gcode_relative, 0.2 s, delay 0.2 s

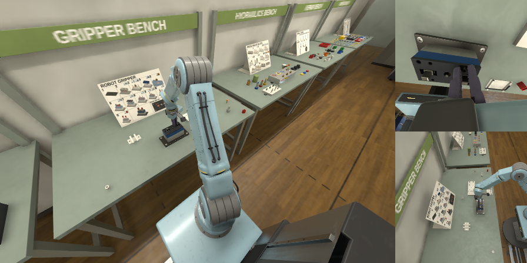R 568 -126 97, 0 1 -100, 37 -93 -1, 12. Base. Camera 2 135 665, 54 -42 -73, -62 -78 0

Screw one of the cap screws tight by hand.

G91 G1 X-0.5 Y-0.5 Z0.1 A-0.1 B0.1 C7.0 S12.0
